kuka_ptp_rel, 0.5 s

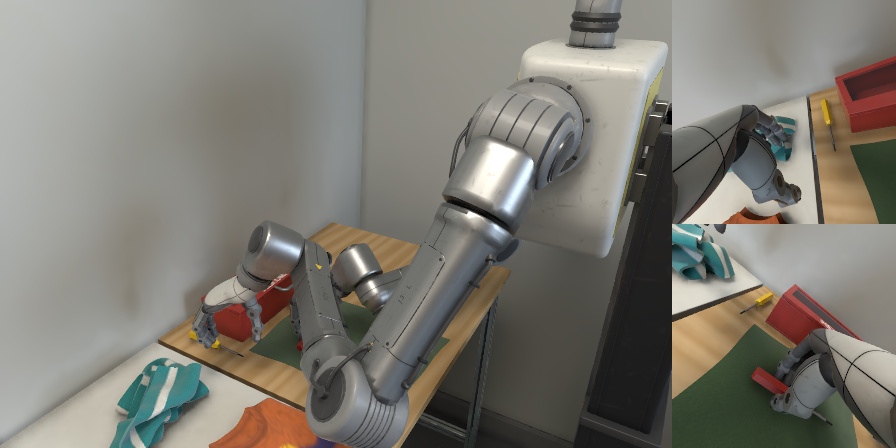R joints 19 3 -63 83 -18 -72 69, 515 81 818, 3 0 -100, 100 6 3, 21, tips 14 25 135, 25 61 136, 6 61 135, -11 60 132. L joints 12 36 -35 116 6 -87 72, 547 279 925, -5 -8 -100, -89 -44 8, 72, tips 11 -7 134, 25 -95 136, 6 -95 135, -11 -96 131. Torso joints 892. Base. Camera -85 913 1570, 49 -77 -42, -84 -54 1

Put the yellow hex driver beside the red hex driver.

R: PTP_REL {A1 -0.14, A2 2.63, A3 1.58, A4 12.23, A5 2.02, A6 -9.26, A7 -4.41}
R: GRIP(41.9)
R: SET_thumb({thumb_x -1.0, thumb_y -3.2, thumb_z -1.0})
R: SET_index({index_x 0.0, index_y 15.7, index_z -0.1})
R: SET_middle({middle_x 0.0, middle_y 15.1, middle_z 0.0})
R: SET_ring({ring_x 0.0, ring_y 17.0, ring_z -0.6})
L: PTP_REL {A1 13.76, A2 -15.99, A3 4.88, A4 -25.60, A5 -2.18, A6 -12.03, A7 21.47}
L: GRIP(44.9)
L: SET_thumb({thumb_x 0.6, thumb_y -9.5, thumb_z -0.5})
L: SET_index({index_x 0.0, index_y 10.6, index_z 0.0})
L: SET_middle({middle_x 0.0, middle_y 8.0, middle_z -0.4})
L: SET_ring({ring_x 0.0, ring_y 10.6, ring_z 0.0})
